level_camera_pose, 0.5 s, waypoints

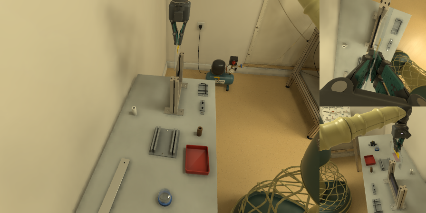R 68 397 813, -1 100 -1, 98 1 -18, 5. Base. Camera 799, -2 71 71, 100 3 0
R517599453499600499598501482005 B500500500

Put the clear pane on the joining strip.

R519614468499600500598501482000
